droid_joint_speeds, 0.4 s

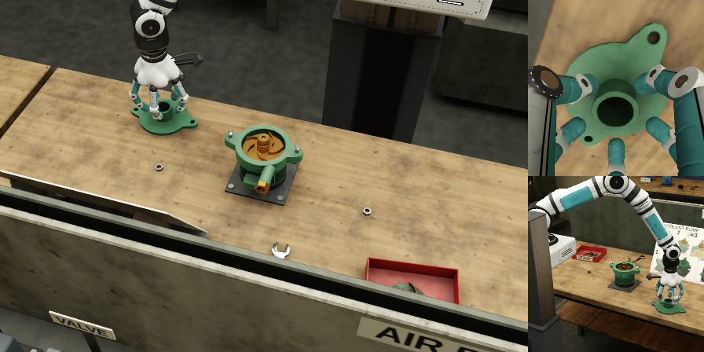R joints 58 59 89 0 32 -33, 361 -485 51, 0 0 -100, 90 -43 0, 62, tips 0 -39 147, 38 -12 146, 23 31 146, -23 32 147, -38 -12 146. Torso joints 830. Base. Camera 1366 54 1090, -62 -17 -76, -27 96 1

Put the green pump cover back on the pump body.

[0.00, 0.11, -0.07, 0.00, -0.04, 0.00, 0.61, 0.000, 0.000, 0.000, 0.000, 0.000, 0.000, 0.000, 0.000, 0.000, 0.000, 0.000, 0.000, 0.000, 0.000, 0.000, 0.000, 0.000, 0.000, 0.000]
